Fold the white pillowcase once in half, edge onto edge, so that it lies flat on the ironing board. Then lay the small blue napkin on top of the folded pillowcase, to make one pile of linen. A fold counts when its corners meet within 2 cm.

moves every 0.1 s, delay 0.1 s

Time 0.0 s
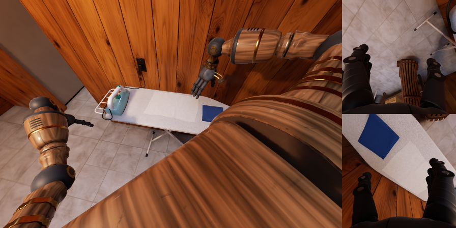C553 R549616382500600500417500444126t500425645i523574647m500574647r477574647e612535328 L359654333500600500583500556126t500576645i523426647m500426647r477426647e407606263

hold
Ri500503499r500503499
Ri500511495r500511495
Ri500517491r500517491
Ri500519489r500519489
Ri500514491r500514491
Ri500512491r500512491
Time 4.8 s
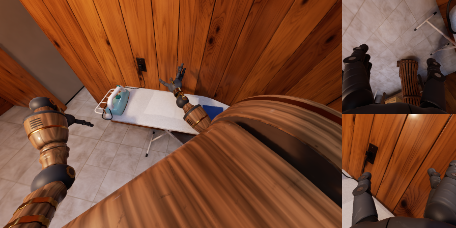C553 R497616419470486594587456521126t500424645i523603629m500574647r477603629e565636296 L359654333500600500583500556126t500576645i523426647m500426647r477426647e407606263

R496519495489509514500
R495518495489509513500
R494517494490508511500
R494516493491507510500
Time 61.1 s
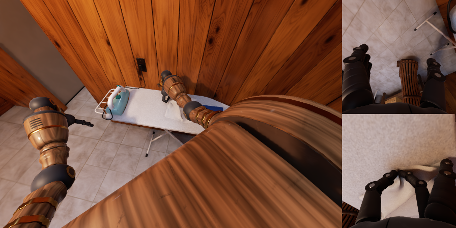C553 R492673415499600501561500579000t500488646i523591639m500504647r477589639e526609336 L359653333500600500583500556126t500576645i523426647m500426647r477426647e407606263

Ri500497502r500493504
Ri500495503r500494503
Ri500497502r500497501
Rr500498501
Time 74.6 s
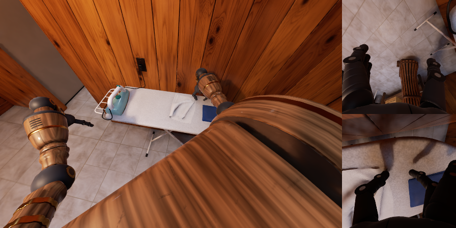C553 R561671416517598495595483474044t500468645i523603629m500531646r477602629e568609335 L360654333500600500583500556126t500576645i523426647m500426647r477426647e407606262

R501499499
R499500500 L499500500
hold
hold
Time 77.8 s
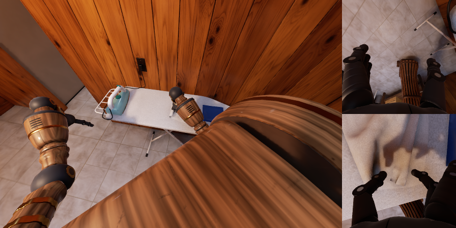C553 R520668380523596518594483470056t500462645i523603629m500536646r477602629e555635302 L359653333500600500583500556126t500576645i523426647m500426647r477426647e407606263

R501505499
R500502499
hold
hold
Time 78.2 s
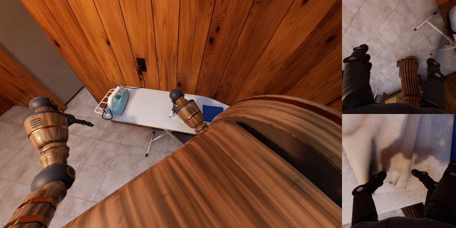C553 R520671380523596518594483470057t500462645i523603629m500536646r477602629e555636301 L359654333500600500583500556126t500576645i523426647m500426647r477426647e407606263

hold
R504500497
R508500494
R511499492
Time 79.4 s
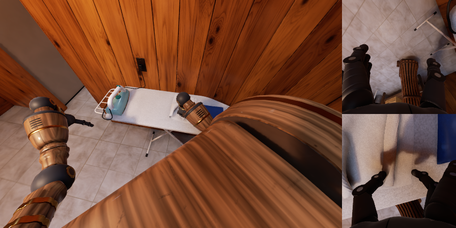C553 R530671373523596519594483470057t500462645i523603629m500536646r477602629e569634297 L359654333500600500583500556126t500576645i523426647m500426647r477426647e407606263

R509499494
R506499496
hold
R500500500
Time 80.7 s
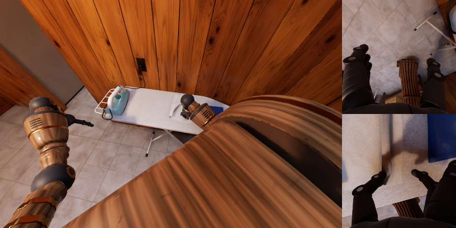C553 R536671369523596519594483471057t500462645i523603629m500536646r477602629e578632295 L360654333500600500583500556126t500576645i523426647m500426647r477426647e407606263

R509499495
R508499495
R509500495
R509500495
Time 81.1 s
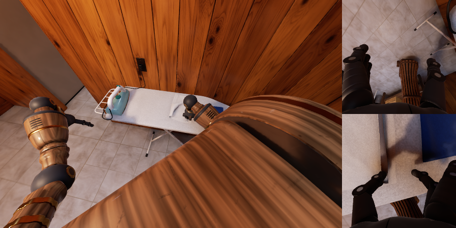C553 R539671367523596519594483470057t500462645i523603629m500536646r477602629e584629295 L359654333500600500583500556126t500576645i523426647m500426647r477426647e407606263

R508500495
R505499496 L500499499
L500499499
hold
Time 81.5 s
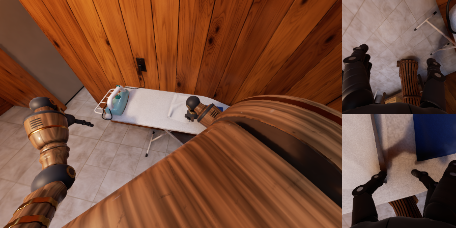C553 R542671365523596519594484471057t500462645i523603629m500536646r477602629e589626295 L359654333500600500583500556126t500576645i523426647m500426647r477426647e407606263

L499501500
L499500500
hold
hold
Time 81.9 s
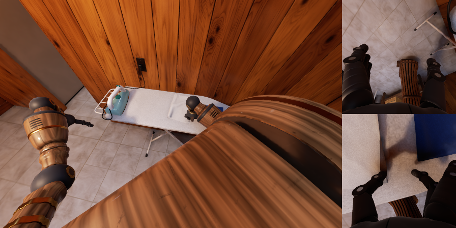C553 R542671365523596519594483471057t500462645i523603629m500536646r477602629e589627294 L359654333500600500583500556126t500576645i523426647m500426647r477426647e407606262

R502500499
R502500499
hold
hold
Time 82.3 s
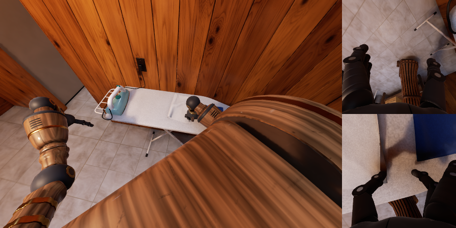C553 R543671365523596519594483471057t500462645i523603629m500536646r477602629e590626295 L359654333500600500583500556126t500576645i523426647m500426647r477426647e407606263

hold
R502497500495500501500
R504494501491500502500
R506486504492500502500
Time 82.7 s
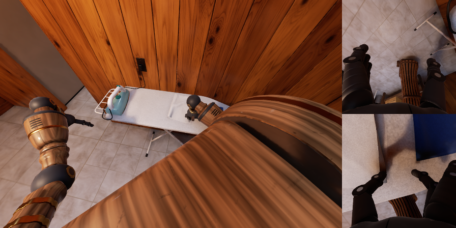C553 R543670365522597514594483471057t500462645i523603629m500536646r477602629e590625296 L359654333500600500583500556126t500576645i523426647m500426647r477426647e407606263

R507480508494500502500
R504484517
R500490526
R497494530
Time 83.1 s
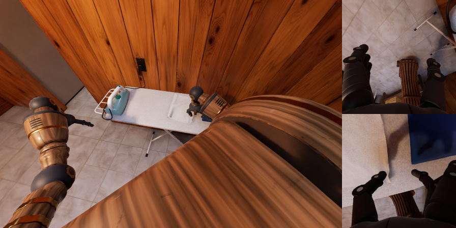C553 R545664371520598507595483473057t500462645i523603629m500536646r477602629e594619305 L359653333500600500583500556126t500576645i523426647m500426647r477426647e407606263

R496495531
R497496528
R498496523
R499497516
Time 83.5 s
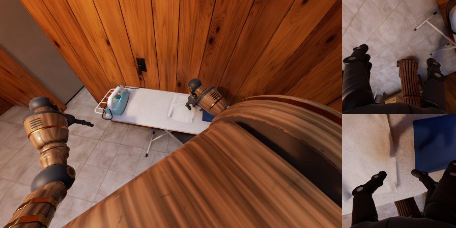C553 R544662383520598506595483473057t500462645i523603629m500536646r477602629e586620312 L359654333500600500583500556126t500576645i523426647m500426647r477426647e407606262

R499498510
R499499505
hold
hold
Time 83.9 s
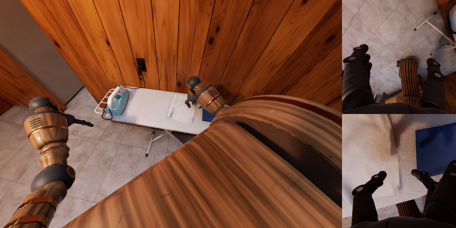C553 R543661388520598507595483473057t500462645i523603629m500536646r477602629e581620315 L359654333500600500583500556126t500576645i523426647m500426647r477426647e407606263

hold
hold
hold
hold
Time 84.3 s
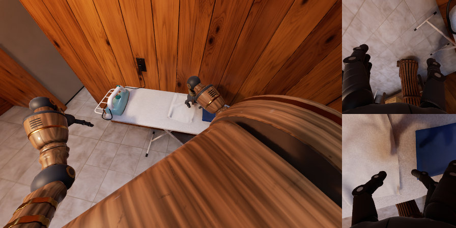C553 R543661387520598507595483473057t500462645i523603629m500536646r477602629e581620315 L359654333500600500583500556126t500576645i523426647m500426647r477426647e407606262

hold
R500499499
hold
hold
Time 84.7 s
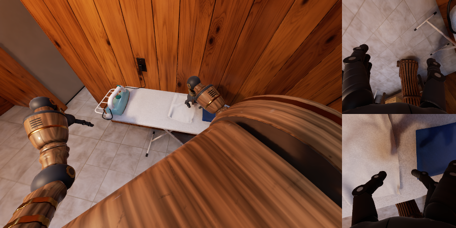C553 R543661388520598507595483472057t500462645i523603629m500536646r477602629e581621315 L360653334500600500583500556126t500576645i523426647m500426647r477426647e407606263

R504500513498500500500 L500500500
R509500526497500501500
R512501538496500501500
R514502545495500501500
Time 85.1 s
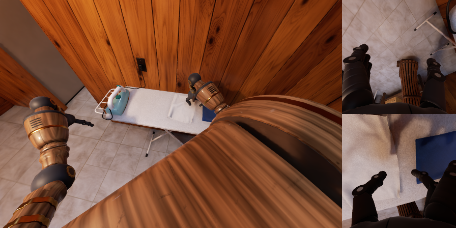C553 R546662395519598504595483473057t500462645i523603629m500536646r477602629e579619319 L360654334500600500583500556126t500576645i523426647m500426647r477426647e407606263

R513504545495500501500 L499500499
R512506542495500501500
R510509532
R507514522500500500500
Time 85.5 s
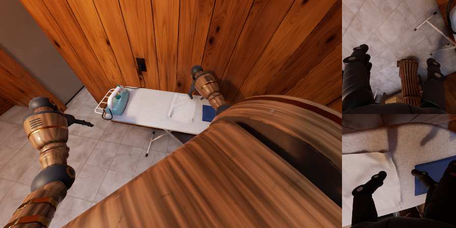C553 R552664414517598495595482474057t500462645i523603629m500536646r477602629e567612333 L359654333500600500583500556126t500576645i523426647m500426647r477426647e407606262

R505515513 L501499500
R504511507 L501499500
R502507503
hold
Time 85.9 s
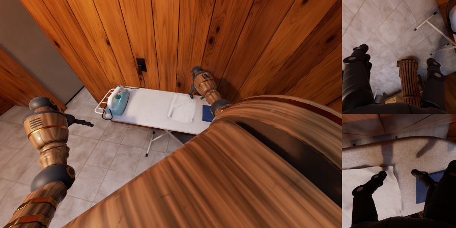C553 R553670419517598495595482474057t500462645i523603629m500536646r477602629e560608338 L359654333500600500583500556126t500576645i523426647m500426647r477426647e407606263

R500500500
hold
hold
R504500499
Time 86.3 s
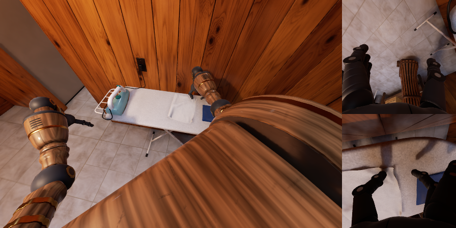C553 R554670419517598495595482474057t500462645i523603629m500536646r477602629e560608338 L359654333500600500583500556126t500576645i523426647m500426647r477426647e407606263

R509501498
R512500497
R511499497 L500499499
R509499498
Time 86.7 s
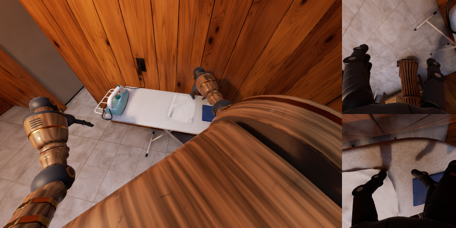C553 R557670419517598496595482474057t500462645i523603629m500536646r477602629e562609337 L359653333500600500583500556126t500576645i523426647m500426647r477426647e407606263

R508500499 L499500500
R509500498
R510500497
R507499498
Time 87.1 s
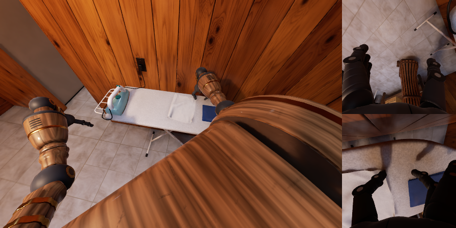C553 R561670417517598495595482474057t500462645i523603629m500536646r477602629e566609336 L359654333500600500583500556126t500576645i523426647m500426647r477426647e407606262

R504499499
hold
hold
R496489495
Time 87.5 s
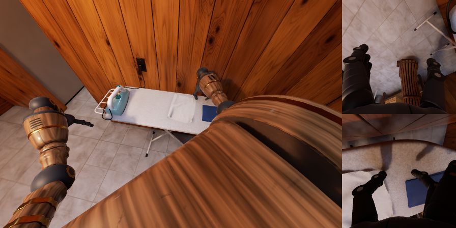C553 R563670417517598496595482474057t500462645i523603629m500536646r477602629e568608336 L359654333500600500583500556126t500576645i523426647m500426647r477426647e407606263

R491479489501499501500
R479481478504499501500
R467488468505500500500
R461491464505500500500
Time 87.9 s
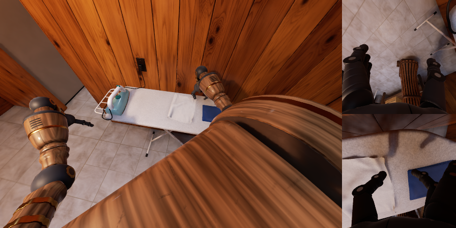C553 R556664411517599500595484474057t500462645i523603629m500536646r477602629e573611331 L359654333500600500583500556126t500576645i523426647m500426647r477426647e407606263

R459492464505500501500
R459496464505500501500
R460500464505500500500
R460503465506500500500
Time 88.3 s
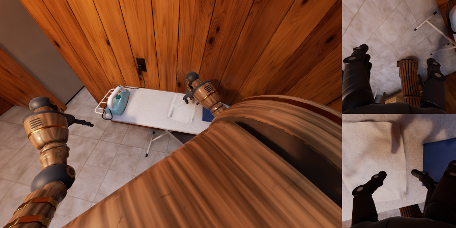C553 R538661395517598509595486473057t500462645i523603629m500536646r477602629e574620320 L359654333500600500583500556126t500576645i523426647m500426647r477426647e407606263

R460506465506500500500
R460508465505500500500
R461510466505500500500
R471513475504500500500
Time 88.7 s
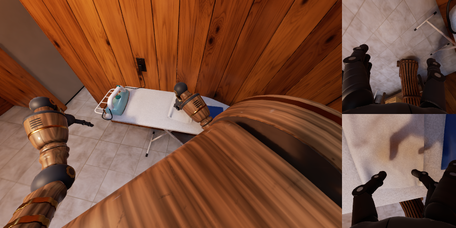C553 R521664380517597517595489472057t500462645i523603629m500536646r477602629e563632307 L359653333500600500583500556126t500576645i523426647m500426647r477426647e407606263

R483516484
R493515492
R498512497
R499506499
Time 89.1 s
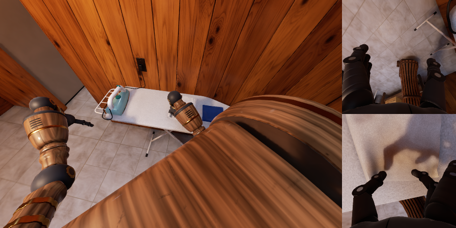C553 R514670374517597520595489472057t500462645i523603629m500536646r477602629e553637297 L359654333500600500583500556126t500576645i523426647m500426647r477426647e407606263

hold
L500499499
R501499499501500501500
hold
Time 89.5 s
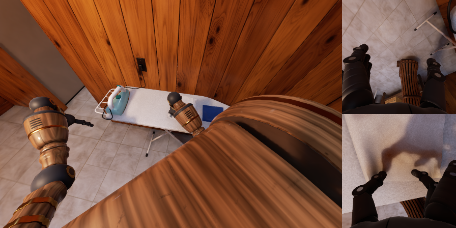C553 R514671374517597520595489472057t500462645i523603629m500536646r477602629e553638296 L359653333500600500583500556126t500576645i523426647m500426647r477426647e407606263

R501500501500500500500
hold
R500501500
R499502499
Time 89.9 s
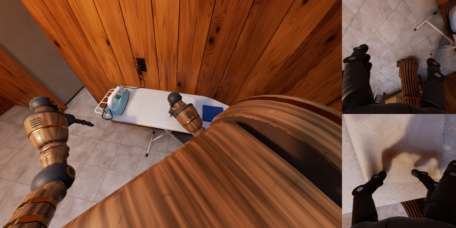C553 R514671374516597520595490472057t500462645i523603629m500536646r477602629e553638295 L359654333500600500583500556126t500576645i523426647m500426647r477426647e407605263

R497501500
R495500501
R494500501
R494500501
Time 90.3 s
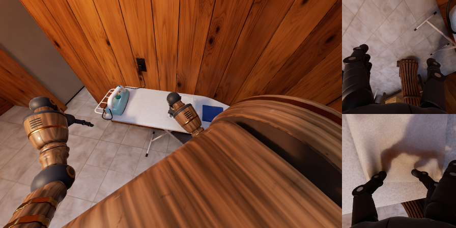C553 R512672374516597520595490472057t500462645i523603629m500536646r477602629e552638295 L359653333500600500583500556126t500576645i523426647m500426647r477426647e407606263

R495500501
R495500501
hold
hold
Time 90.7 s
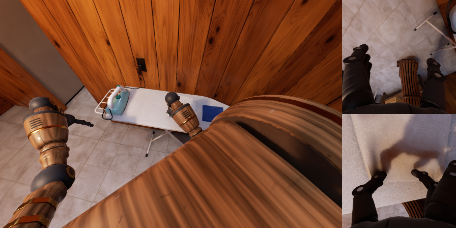C553 R510672375516597520595490472056t500462645i523603629m500536646r477602629e549638296 L359653333500600500583500556126t500576645i523426647m500426647r477426647e407606263

hold
R500496500
R500492500
R497489501
R494489501
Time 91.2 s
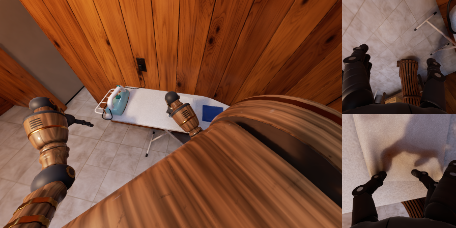C553 R510670375516597520595490472057t500462645i523603629m500536646r477602629e548638296 L359654333500600500583500556126t500576645i523426647m500426647r477426647e407606263

R492492501
R491496502
R491501503
R491505502
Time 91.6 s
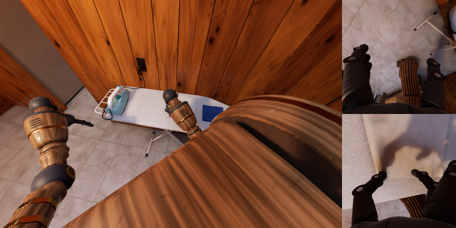C553 R507667376516597520595490472057t500462645i523603629m500536646r477602629e544637297 L359654333500600500583500556126t500576645i523426647m500426647r477426647e407606263

R492508502
R493508502
R494506501
R494504501
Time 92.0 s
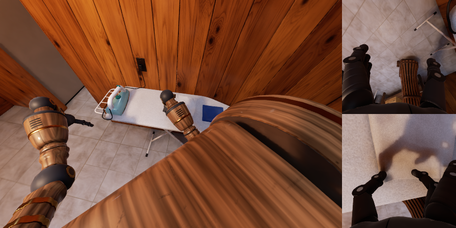C553 R503670377517597520595490472057t500462645i523603629m500536646r477602629e540637297 L359654333500600500583500556126t500576645i523426647m500426647r477426647e407606263

hold
R499501500
hold
hold
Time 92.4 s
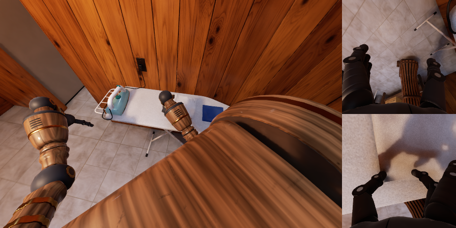C553 R501671377516597520595490472057t500462645i523603629m500536646r477602629e539637297 L359654333500600500583500556126t500576645i523426647m500426647r477426647e407606263

R506488498
R514479495
R529483490500501498500
R543491484499501497500
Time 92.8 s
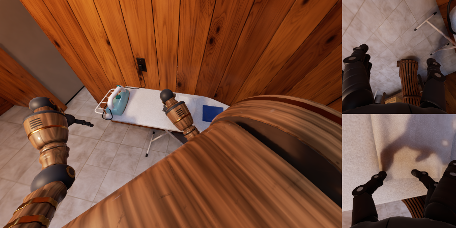C553 R504667376516597520595490472057t500462645i523603629m500536646r477602629e542637297 L359654333500600500583500556126t500576645i523426647m500426647r477426647e407606262

R550495480499501497500
R550496481499500497500 L500499499
R548499483496500498500
R544502484493500499500
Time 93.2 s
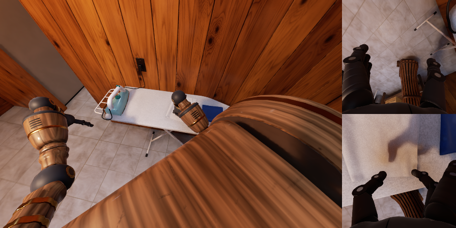C553 R524664369521596520595485471057t500462645i523603629m500536646r477602629e564636295 L359653333500600500583500556126t500576645i523426647m500426647r477426647e407606263

R535506488492501501500
R524509492492501502500
R515510494494500501500
R510510496
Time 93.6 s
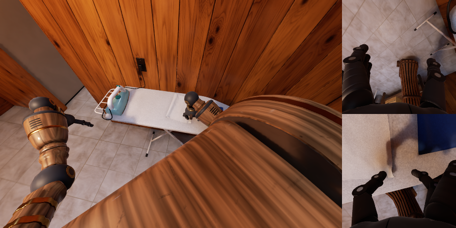C553 R539667363520597510594483472057t500462645i523603629m500536646r477602629e588626298 L359653333500600500583500556126t500576645i523426647m500426647r477426647e407606263

R506508497
R504507498
hold
R500501500
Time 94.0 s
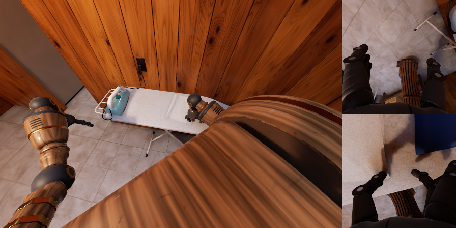C553 R543670361520598507595483473057t500462645i523603629m500536646r477602629e592624297 L360654333500600500583500556126t500576645i523426647m500426647r477426647e407606263

hold
hold
hold
R500500501
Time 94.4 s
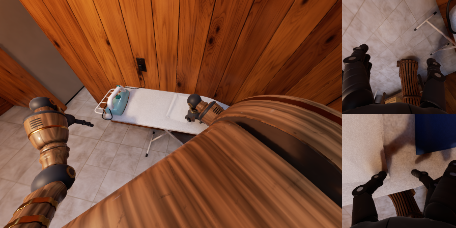C553 R543671361520598507595483473057t500462645i523603629m500536646r477602629e592624297 L360654333500600500583500556126t500576645i523426647m500426647r477426647e407606263

hold
R500500501
R500500501
R499500501
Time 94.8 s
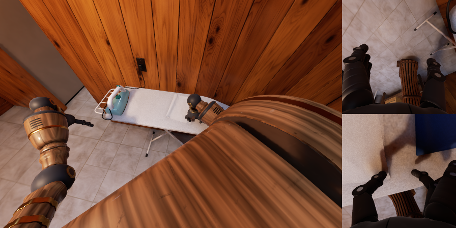C553 R543671362520598507595483473057t500462645i523603629m500536646r477602629e591624297 L359654333500600500583500556126t500576645i523426647m500426647r477426647e407606263

R500498502
R502489505500501501500
R504481510
R507482524500500501500
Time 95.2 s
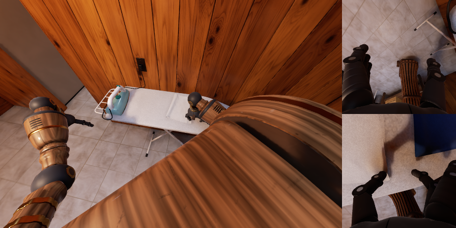C553 R543668364519598507595483472057t500462645i523603629m500536646r477602629e592623299 L359654333500600500583500556126t500576645i523426647m500426647r477426647e407606263

R510487538500500501500
R511489546500500502500
R511491546
R512494545
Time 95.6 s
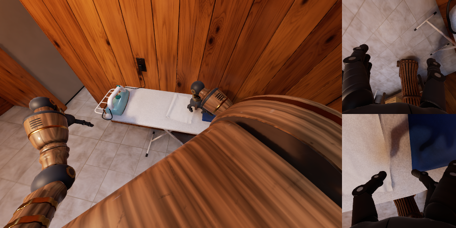C553 R547662380517598507595485472057t500462645i523603629m500536646r477602629e593617310 L359654333500600500583500556126t500576645i523426647m500426647r477426647e407606262

R512497546
R511500546501500499500
R511502545
R509503540501500498500
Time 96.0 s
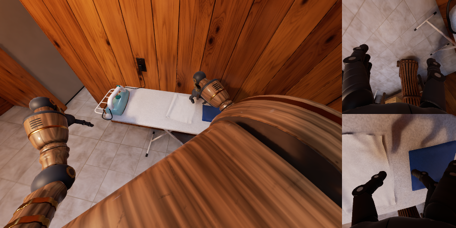C553 R552662401517598507595485472057t500462645i523603629m500536646r477602629e584615321 L359654333500600500583500556126t500576645i523426647m500426647r477426647e407606263

R508503533
R506502524
R504500515501500499500 L500499499
R502500507
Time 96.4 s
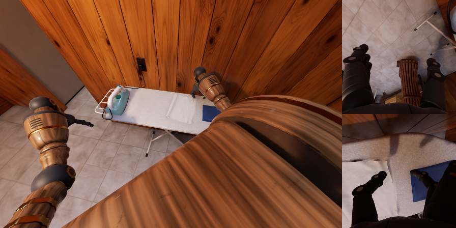C553 R556663414519598507595484472057t500462645i523603629m500536646r477602629e574613329 L359654333500600500583500556126t500576645i523426647m500426647r477426647e407606262

L500499500
L500500500
hold
R501499499 L501499500
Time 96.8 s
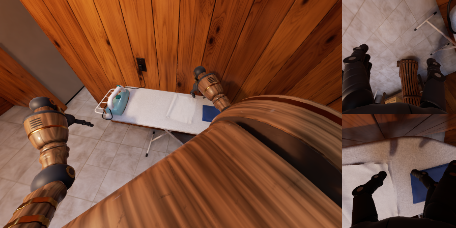C553 R556663415519598507594483472057t500462645i523603629m500536646r477602629e572612330 L359654333500600500583500556126t500576645i523426647m500426647r477426647e407606263

hold
R500500500499500500500 L500500498
R500504501496500500500 L499500499
R502507503494499501500
